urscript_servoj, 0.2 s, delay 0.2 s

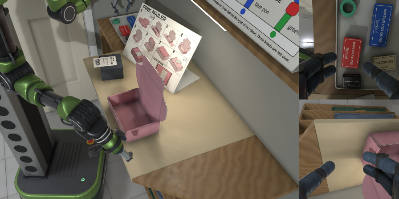R joints 36 -11 111 13 -64 -149, 437 -361 132, 30 43 -85, -55 81 21, 43, tips 0 -31 145, 12 29 146, -12 29 146. L joints 57 2 103 19 -69 139, 352 605 147, -5 12 -99, 94 34 0, 40, tips 0 30 146, 12 -28 147, -12 -28 147. Torso joints 707. Base. Camera 520 -960 961, 0 71 -70, 100 1 1
servoj([0.6355, -0.1934, 1.9397, 0.2240, -1.1188, -2.5992]) # right
rq_move(167) # right
set_thumb([0.000, -0.031, 0.145]) # right
set_index([0.012, 0.029, 0.146]) # right
set_middle([-0.012, 0.029, 0.146]) # right
servoj([0.9928, 0.0399, 1.8014, 0.3279, -1.2093, 2.4345]) # left
rq_move(174) # left
set_thumb([0.000, 0.030, 0.146]) # left
set_index([0.012, -0.028, 0.147]) # left
set_middle([-0.012, -0.028, 0.147]) # left
set_torso([0.707])
set_base([0.000, 0.000, 0.0000])

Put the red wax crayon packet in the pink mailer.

servoj([0.6415, -0.1934, 1.9388, 0.2290, -1.1198, -2.6057]) # right
rq_move(168) # right
set_thumb([0.000, -0.030, 0.145]) # right
servoj([0.9927, 0.0353, 1.8096, 0.3277, -1.2117, 2.4355]) # left
rq_move(173) # left
set_index([0.012, -0.028, 0.146]) # left
set_middle([-0.012, -0.028, 0.146]) # left
set_base([0.008, 0.033, -0.0311])
